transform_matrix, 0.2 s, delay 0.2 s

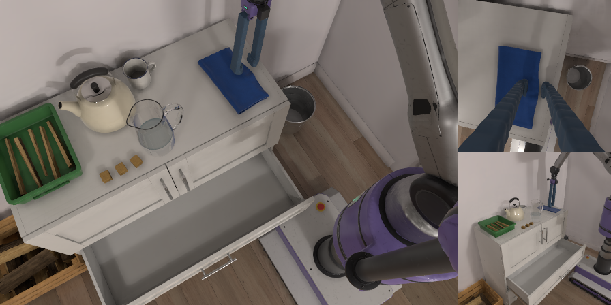R 756 73 889, -1 8 -100, 7 -99 -8, 42. Camera 94 528 2021, 32 -19 -93, -50 -87 1
matrix: 0.998 0.068 -0.006 0.756 0.068 -0.994 0.085 0.073 0.000 -0.085 -0.996 0.889; gripper: 0.042

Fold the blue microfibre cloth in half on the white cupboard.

matrix: 0.998 0.068 -0.005 0.756 0.068 -0.994 0.085 0.077 0.000 -0.085 -0.996 0.881
